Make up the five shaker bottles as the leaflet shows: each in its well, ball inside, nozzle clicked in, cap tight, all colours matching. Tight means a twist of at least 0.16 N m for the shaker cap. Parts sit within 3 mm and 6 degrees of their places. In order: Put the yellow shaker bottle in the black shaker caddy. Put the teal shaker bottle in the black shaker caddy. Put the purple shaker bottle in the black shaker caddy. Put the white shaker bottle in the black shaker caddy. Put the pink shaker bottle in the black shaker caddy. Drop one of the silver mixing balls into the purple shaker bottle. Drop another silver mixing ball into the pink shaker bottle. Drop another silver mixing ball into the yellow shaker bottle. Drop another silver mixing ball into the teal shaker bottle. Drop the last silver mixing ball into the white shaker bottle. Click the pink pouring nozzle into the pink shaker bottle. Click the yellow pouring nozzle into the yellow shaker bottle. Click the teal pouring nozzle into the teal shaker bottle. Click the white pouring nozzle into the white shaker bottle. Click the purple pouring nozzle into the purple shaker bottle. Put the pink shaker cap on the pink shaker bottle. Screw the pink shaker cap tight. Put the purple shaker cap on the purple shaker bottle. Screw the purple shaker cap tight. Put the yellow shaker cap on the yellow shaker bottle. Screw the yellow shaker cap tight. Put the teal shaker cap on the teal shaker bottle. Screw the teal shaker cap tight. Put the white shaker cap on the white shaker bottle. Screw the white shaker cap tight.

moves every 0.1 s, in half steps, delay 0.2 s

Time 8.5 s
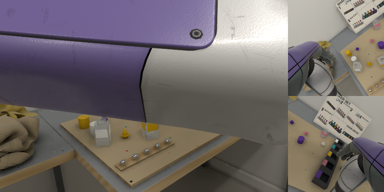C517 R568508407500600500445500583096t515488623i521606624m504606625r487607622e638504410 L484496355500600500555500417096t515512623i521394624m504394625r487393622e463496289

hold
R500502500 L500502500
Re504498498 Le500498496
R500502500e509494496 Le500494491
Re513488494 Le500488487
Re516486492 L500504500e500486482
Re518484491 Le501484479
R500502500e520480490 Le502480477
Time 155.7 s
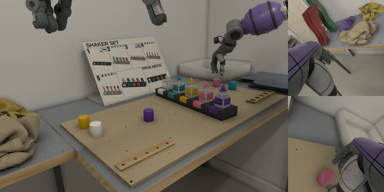C517 R589557524501600499483501599049t515515624i524579626m506579626r490540566e652482459 L489495318500600500598500480096t515512623i521394624m504394625r487393622e527483248

hold
hold
hold
R501514502
R503526501
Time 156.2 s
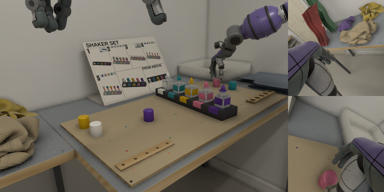C517 R589562526500600500481500598049t515515624i524579626m506579626r490540566e650484459 L489496318500600500598500480096t515512623i521394624m504394625r487393622e527483248

R502530499
R501526497t500505500i500497500m500496500
R502520499t500510500i500491500m500491500
R501512502t500513500i500488500m500487500
Rt500511500i500488500m500488500
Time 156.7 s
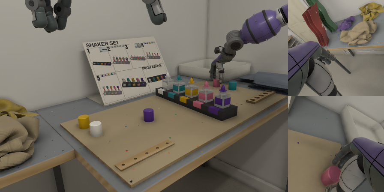C517 R590568526500600500481500598041t515519624i524575626m506575626r490540566e648486460 L489496318500600500598500480096t515512623i521394624m504394625r487393622e527483248

Rt500504499i499498499m500497499
Rt501511497i499496498m500496497r500500498
Rt502518494i498494497m500494496r500500497
R501496497t502518495i499492498m500493497
R497476490t502518495i499490498m500491497r500500497
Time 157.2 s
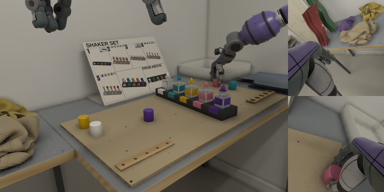C517 R590568526500600500481500598029t515525624i524570625m506569625r490540565e647486460 L489496318500600500598500480096t515512623i521394624m504394625r487393622e527483248

R493452481500498500500t501517496r500500497
R486444462500484500500
R480450445500468500500r500500497
R472464434500462500500
R467472429499462498500t502518495r500501497
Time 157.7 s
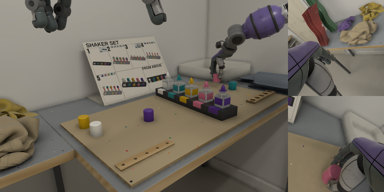C517 R587558518500600500470500595028t515526624i524569625m506569625r490540560e655484458 L489496318500600500598500480096t515512623i521394624m504394625r487393622e527483248

R463476427499460498500
R463476425500460500500
R462476423498460501500r500501499
R463476422498460501500
R462478423498460501500
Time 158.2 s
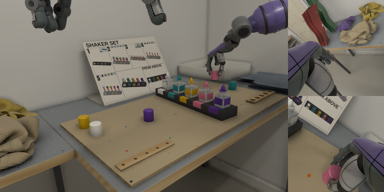C517 R579552501500600501442499582028t515526624i524569625m506569625r490541557e661484456 L489496318500600500598500480096t515512623i521394624m504394625r487393622e527483248

R463480425498460501500r500501499
R463478422497460499500
R466478419499460498500
R466476423500460500500e491490504
R468478427498462501500e487488506
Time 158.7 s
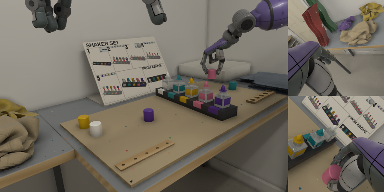C517 R568546479500600501415500553028t515526624i524569625m506569625r490543556e662483456 L489496318500600500598500480096t515512623i521394624m504394625r487393622e527483248

R466476427498462501500e483486506
R466476423500460500500
R463478422500460500500
R465486426497464499500
R472498440497476499500
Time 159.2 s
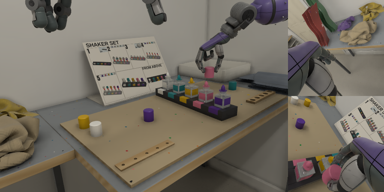C517 R560540460500600501402500520028t515526624i524569625m506568625r490543556e658480457 L489496318500600500598500480096t515512623i521394624m504394625r487393622e527482248

R482508460
R492510479
R496504493
hold
hold
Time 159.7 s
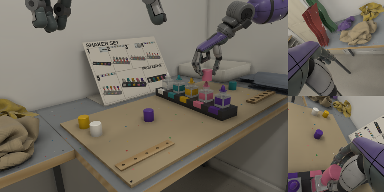C517 R555540450501600500400500510028t515526624i524569625m506568625r490543556e652479459 L489496318500600500598500480096t515512623i521394624m504394625r487393622e527482248

hold
R501502502
R499510503
R500520504
R499528503
R501532502500506500500
R502524499500542500500
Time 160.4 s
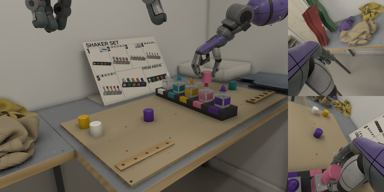C517 R555544451501600500400501510028t515526624i524569625m506568625r490543556e652480459 L489496318500600500598500480096t515512623i521394624m504394625r487393622e527482248

R501514497500580500500
R498504496501602502500
R499502498503608501500t504518495i498491498m500492498
R498502501502608499500
R498504501502606499500
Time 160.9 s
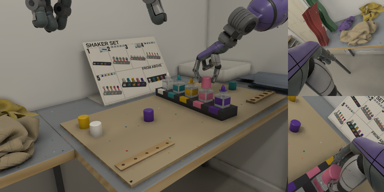C517 R555547451500600499427500569028t514526624i524569625m506569625r490543556e643482460 L489496318500600500598500480096t515512623i521394624m504394625r487393622e527482248

R500504500502606499500
R500504500502608499500
R500504500499610498500
R500502500499608498500
R500504500501608497500
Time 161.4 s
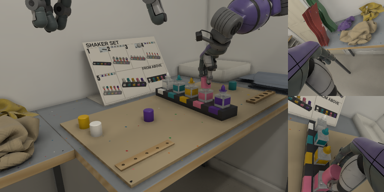C517 R555547451499600500513500599028t515526624i524569625m506568625r490543556e618484459 L489496318500600500598500480096t515512623i521394624m504394625r487393622e527482248

R500504500501608497500
R500504500499608498500
R501502502499606498500
R499502503499608498500
R501502502497608499500
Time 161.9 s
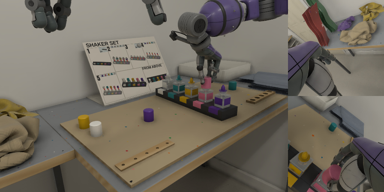C517 R555548451499600501588500547028t515526624i524569625m506568625r490543556e603486454 L489496318500600500598500480096t515512623i521394624m504394625r487393622e527482248

R501504502498608501500
R501504502498608501500
R501502502499606498500
R501502502497606499500
R501502502498608501500
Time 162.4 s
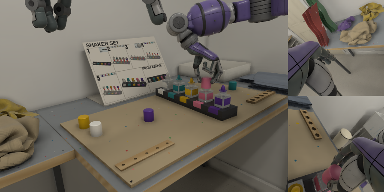C517 R555548451500600501590500456028t515526624i524569625m506568625r490543556e601489453 L489496318500600500598500480096t515512623i521394624m504394625r487393622e527482248

R501502502499608503500
R503504501498608501500
R503502501498608501500
R504502503498608501500
R504502503498608501500
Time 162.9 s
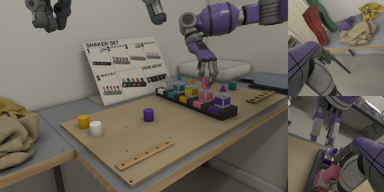C517 R555548451500600501516501401028t515526624i524569625m506568625r490543556e616491458 L489496318500600500598500480096t515512623i521394624m504394625r487393622e527482248

R503502501499606503500t503516496m500493498
R503502501501606502500t501507498i499496499m500497499
R503502501501608502500t500499500i500501500m500501500
R503502501499582503500t500499500
R502502499497540504500t501498500i500502500m500501500
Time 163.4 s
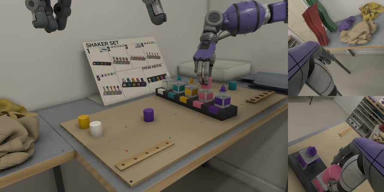C517 R555548451501600501436502423029t514525624i524570625m506569625r490543556e637491460 L489496318500600500598500480096t515512623i521394624m504394625r487393622e527482248

Rt501498500i500502500m500502500
Rt501496500i500504500m500503500
Rt500493500i500506500m500507500r500498504
Rm500505500r500497506
R500498500i499502500r500497507
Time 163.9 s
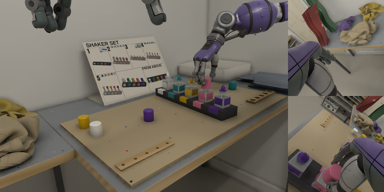C517 R555548451500600500418500443039t515520624i524575625m506574625r490542556e646489460 L489496318500600500598500480096t515512623i521394624m504394625r487393622e527482248

R500500500500484500500r500499506
R500500500500444500500
R498502501500408500500r500501503
R496500500500392500500
R497498499499388498500
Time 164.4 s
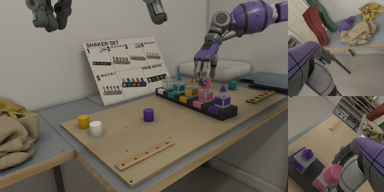C517 R555548451500600500435500424046t515516624i523577625m506577626r490540565e642490460 L489495318500600500598500480096t515512623i521394624m504394625r487393622e527482248

R497498499501386497500e388500486
R497498499502388499500
R497498499502386499500
R499498498501388497500e413484474
R498498496502388499500e426458477
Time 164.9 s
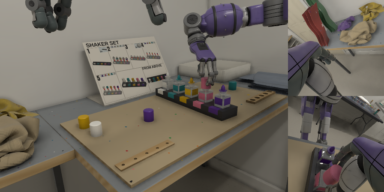C517 R555548451499600500538500407046t515516624i523577625m506577626r490540566e612492457 L489496318500600500598500480096t515512623i521394624m504394625r487393622e527483248

R497498499502388499500e439438477
R500498500502388499500e451430478
R501498502502390499500e465428479
R502500499502388499500
R502500499502390499500
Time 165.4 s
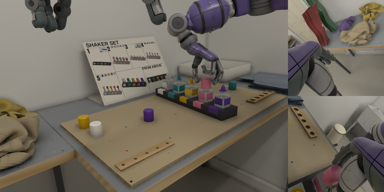C517 R555548451499600500598501482046t515516624i523577625m506577626r490540566e598478451 L489496318500600500598500480096t515512623i521394624m504394625r487393622e527482248

R500498500502390499500e513470503
R498498501500390500500
R500498500499388498500
R502498499499390498500
R503500501500390500500
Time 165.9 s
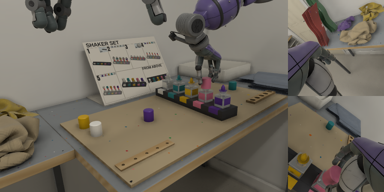C517 R555548451500600500569500573046t515516624i523577625m506577626r490540566e602470452 L489496318500600500598500480096t515512623i521394624m504394625r487393622e527483248

R502500499500390500500
R502500499500388500500e594512531
R502500499500390500500e614536531 Le500502500
R503502501498390501500
R501500502499388503500e629540512
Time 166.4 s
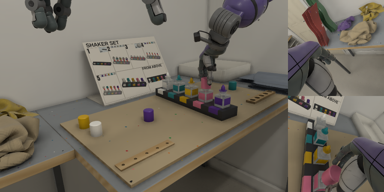C517 R555548451501600500477500597046t515516624i523577625m506577625r490540566e623471459 L489496318500600500598500480096t515512623i521394624m504394625r487393622e527483248

R501502502499390503500
R502500504500396500500t500504500i500496500m500495500
R500500504498406501500t500510500i500490500m500490500
R499500503498418501500t500512500i500488500m500488500
R497500504499440503500t500510500i500493500m500494500
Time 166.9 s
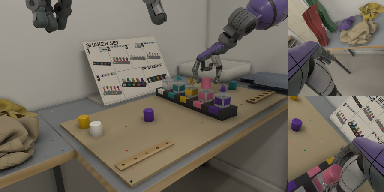C517 R555548450501600501410501544042t515518624i523575625m506574626r490540566e645477460 L489496318500600500598500480096t515512623i521394624m504394625r487393622e527483248

R500500504499470503500t500499500i500499500m500499500
R500500504498492501500t501507498i500497499m500497498r500500499
Rt501514496i499493498m500493497r500500497
Rt501519495i499491497m500491496
R500500500m500492497r500500497
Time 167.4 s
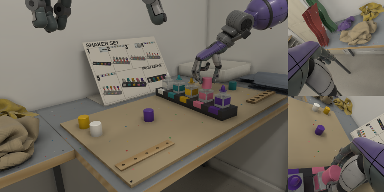C517 R555548451500600500400500510029t515524624i524569626m506568625r490540565e650478459 L489496318500600500598500480096t515512623i521394624m504394625r487393622e527483248

Rt501518496i499490498m500490497r500500497
R499500498500518500500t501518495
R499500498499550498500r500500497e492512502
R499500498500576500500
R498500501500594500500r500501497
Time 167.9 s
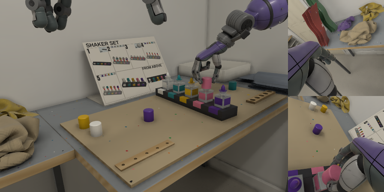C517 R555548451501600500403501525028t515525624i524568626m506567626r490540561e650479459 L489496318500600500598500480096t515512623i521394624m504394625r487393622e527483248

R498500501501604502500
R499500498502610499500e400490505
R499498498502612499500r500501498
R500498500502614499500
R500500500502614499500e392502485
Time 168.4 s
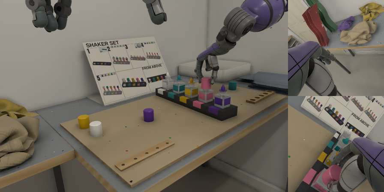C517 R555548451500600499460500592028t514525624i524568626m506567626r490542557e631479461 L489496318500600500598500480096t515512623i521394624m504394625r487393622e527483248

R499500498501614497500
R499500498501612497500e406486473
R499502498499612498500t504518495i498490497r500501500e412466466
R500498500499612498500e428462467
R500498500499614498500e441480471
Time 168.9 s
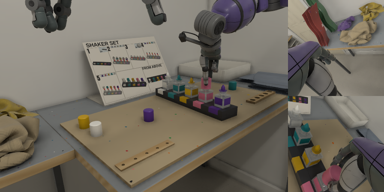C517 R555548451499600500556500583028t514525624i524568626m506567626r490542556e606477455 L489496318500600499598500480096t515512623i521394624m504394625r487393622e527483248

R500500500499612498500e458494478
R498498501500612500500
R498498501500612500500
R501502502500612500500
R501502502500610500500
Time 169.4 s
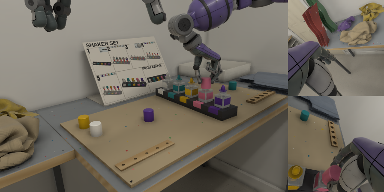C517 R555548451500600500600500496028t515524624i524567625m506567626r490543556e597476451 L489496318500600500598500480096t515512623i521394624m504394625r487393622e527483248

R501502502500610500500e528514515
R501500502500610500500
R501500502500612500500
R501500502499610503500
R501500502499610503500
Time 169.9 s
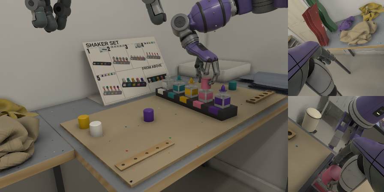C517 R555548451501600501552500414028t515524624i524568625m506567626r490543556e605480455 L489496318500600500598500480096t515512623i521394624m504394625r487393622e527483248

R501500502501610502500
R503500501501614502500
R503500501501612502500t503515496i498492498m500493497
R503502501499610503500t501506499i499497499m500497499
R502500499499606503500t500499500i500501500m500501500
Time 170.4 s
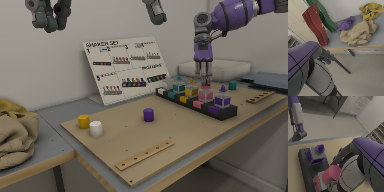C517 R555548451501600501465501406028t515524624i524568625m506567626r490543556e625480460 L489496318500600500598500480096t515512623i521394624m504394625r487393622e527483248

R501500497499570503500m500501500
R501500497499530503500t500498500i500501500m500502500
Rt500498500i500502500m500502500
Rt500495500i500506500m500506500r500500501
Rt500494500i500508500m500508500r500498505
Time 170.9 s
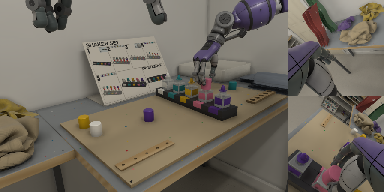C517 R555548451500600499417500444033t514522624i524570625m506570626r490543556e643479460 L489496318500600500598500480096t515512623i521394624m504394625r487393622e527483248

Rt501496500i500506500r500499505
Rr500499505
R500500500502496499500r500499505
R501500502502464499500e474494502
R499500503502422499500r500499503
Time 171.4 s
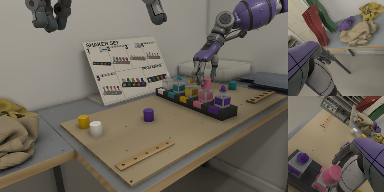C517 R555548451500600500418500443046t515517624i524578626m506578626r490541563e643479460 L489496318500600500598500480096t515512623i521394624m504394625r487393622e527483248

R498500501500394500500
R496502497500386500500
R498500496500386500500
R499500498499386498500
R500500500501388497500e400498474
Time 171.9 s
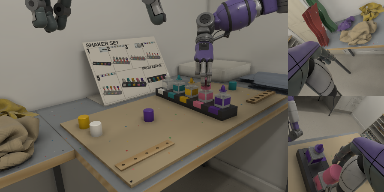C517 R555549451499600501479500402046t515517624i524578626m506578626r490540566e628480460 L489496319500600500598500480096t515512623i521394624m504394625r487393622e527483248

R499500498501386497500
R499500498502388499500
R499500498502388499500
R500500500504388498500
R500500500504386498500e469478482
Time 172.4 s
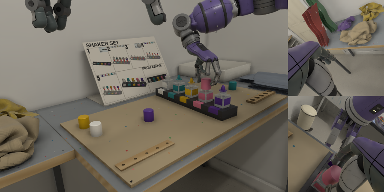C517 R555549451499600499570500429046t515517624i524578626m506578626r490540566e604481454 L489496318500600500598500480096t515512623i521394624m504394625r487393622e527483248

R501500502502386499500
R501498502502386499500
R503500501502388499500
R502500499502388499500
R500500500500390500500e527468509
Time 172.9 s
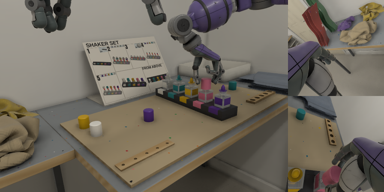C517 R555549451500600500595500531046t515517624i524578626m506578626r490540566e599475451 L489496318500600500598500480096t515512623i521394624m504394625r487393622e527483248

R500500500500388500500
R500500500500390500500
R500500500500392500500
R500500500500390500500e582502526
R500500500500388500500
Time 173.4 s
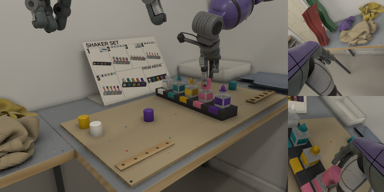C517 R555549451500600500535500594046t515517624i524578626m506578626r490540566e607470454 L489496318500600500598500480096t515512623i521394624m504394625r487393622e527483248

R500500500500390500500e618530526
R500498500500388500500
R501500502500388500500e623538508
R501498502499390503500t500501500i499498500m500498500 Le500498500
R502500504498400501500t500507500i499492500m500492500
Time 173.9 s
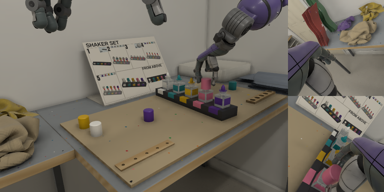C517 R555548451501600500432500573046t515517624i524578626m506578626r490540566e638475460 L489496318500600500598500480096t515512623i521394624m504394625r487393622e527483248

R500498504498412501500t500512500i500488500m500487500
R498500505498424501500t500511500i500488500m500488500
R497500504499454503500t500505500i500494499m500494499
Rt500503499i499498499m500498498
R501502502498498501500t500512497i499496498m500496497r500500498
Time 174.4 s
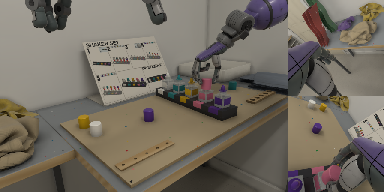C517 R555548451500600501401500510030t515523625i524568626m506567627r490540566e650477459 L489496318500600500598500480096t515512623i521394624m504394625r487393622e527483248

R501500502t501519495i499492498m500493497r500500497
Rt501519495i499491498m500491497
Ri499490498m500490497r500500497
R500500500500506500500r500500497
R500500500499532498500t501518495e497512499
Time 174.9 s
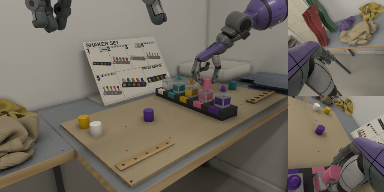C517 R555548451500600500400500509028t515525624i524568626m506568625r490540562e650477459 L489496318500600500598500480096t515512623i521394624m504394625r487393622e527483248

R500502500499562498500r500500497
R499502498500584500500
R499500498503598501500
R498500501500608500500t503518495i498490497r500501498
R498502501500612500500
